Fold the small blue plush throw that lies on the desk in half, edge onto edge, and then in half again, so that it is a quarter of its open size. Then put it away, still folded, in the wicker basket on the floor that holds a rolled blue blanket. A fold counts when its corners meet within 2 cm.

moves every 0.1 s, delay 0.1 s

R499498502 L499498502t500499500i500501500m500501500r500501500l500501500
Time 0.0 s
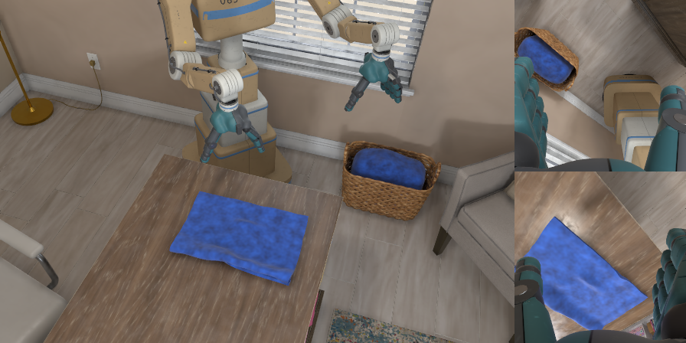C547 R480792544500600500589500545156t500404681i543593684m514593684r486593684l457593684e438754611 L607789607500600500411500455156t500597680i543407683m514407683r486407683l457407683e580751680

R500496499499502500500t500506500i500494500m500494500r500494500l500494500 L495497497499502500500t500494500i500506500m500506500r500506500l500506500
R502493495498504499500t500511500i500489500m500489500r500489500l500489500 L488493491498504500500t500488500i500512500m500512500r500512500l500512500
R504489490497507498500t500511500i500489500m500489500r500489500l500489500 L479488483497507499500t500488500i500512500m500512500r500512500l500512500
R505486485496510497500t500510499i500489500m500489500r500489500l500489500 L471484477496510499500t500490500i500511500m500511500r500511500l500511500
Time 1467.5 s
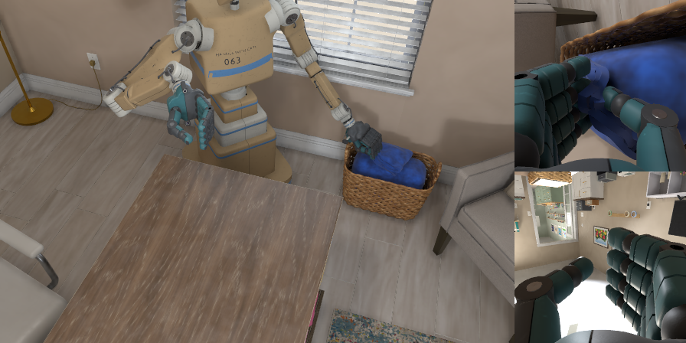C547 R457753517529514405596499530017t500477680i543520684m514520684r486520684l457520684e375791607 L648945693564564457447577536009t500511677i543476683m514476683r486476683l457476683e561850767

Li500495500m500495500r500495500l500495500
Li500494500m500494500r500494500l500494500
Li500494500m500494500r500494500l500494500
Li500494500m500494500r500494500l500494500
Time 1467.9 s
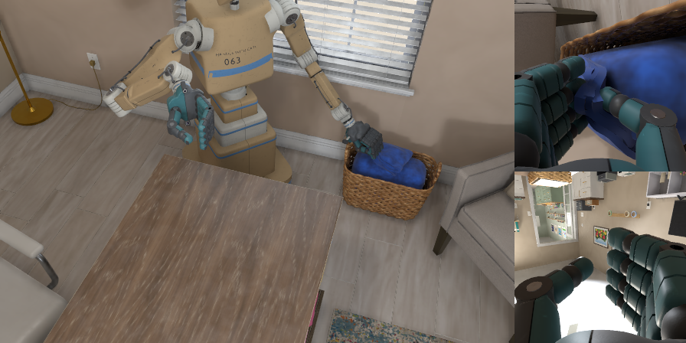C547 R457753517529514405596499530017t500477680i543520684m514520684r486520684l457520684e375791607 L648945693564564457447577536014t500509676i543469684m514469684r486469684l457469684e561850767

Li500494500m500494500r500494500l500494500
Li500493500m500493500r500493500l500493500
Li500493500m500493500r500493500l500493500
Li500493500m500493500r500493500l500493500
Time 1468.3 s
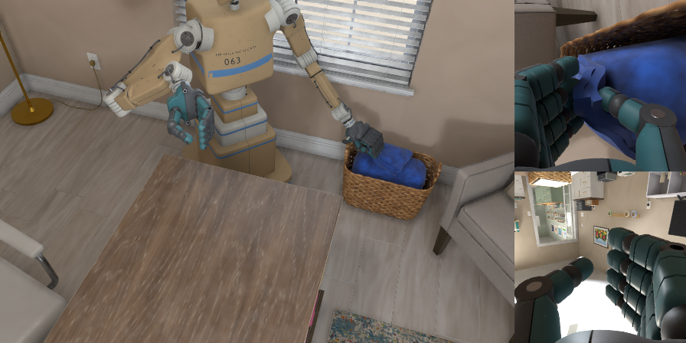C547 R457753517529514405596499530017t500477680i543520684m514520684r486520684l457520684e375791607 L648945693564564457447577536021t500508676i543462684m514462684r486462684l457462684e561850767

Li500493500m500493500r500493500l500493500
Li500494500m500494500r500494500l500494500
Li500494500m500494500r500494500l500494500
Li500491501m500491501r500491501l500491501
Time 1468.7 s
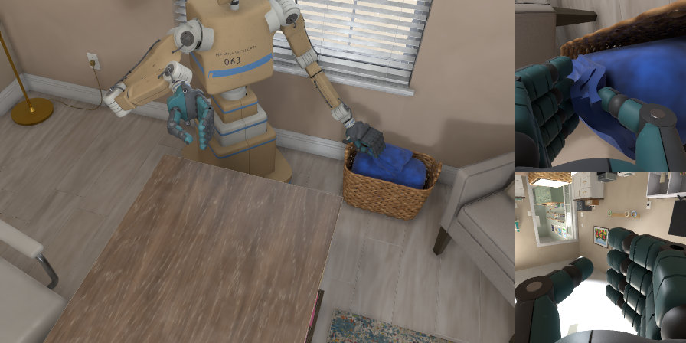C547 R457753517529514405596499529017t500477680i543520684m514520684r486520684l457520684e375791607 L648945693564564457447577536028t500508676i543454684m514454684r486454684l457454684e561850767

Li500491500m500491500r500491500l500491500
Li500491500m500491500r500491500l500491500
Li500491500m500491500r500491500l500491500
Li500491500m500491500r500491500l500491500
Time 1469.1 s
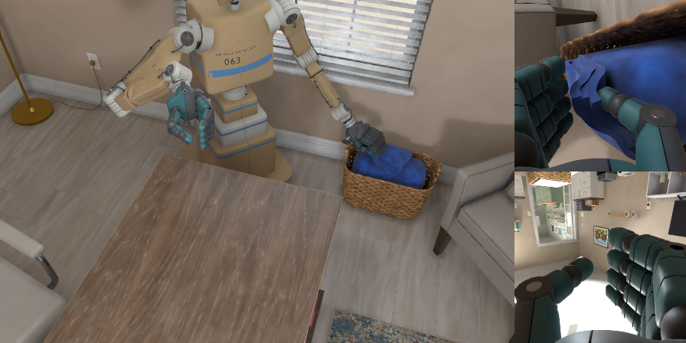C547 R457753517529514405596499530017t500477680i543520684m514520684r486520684l457520684e375791607 L648945693564564457447577536038t500508676i543444684m514444684r486444684l457444684e561850767

Li500491500m500491500r500491500l500491500
Li500491499m500491499r500491499l500491499
Li500491499m500491499r500491499l500491499
Li500493499m500493499r500493499l500493499
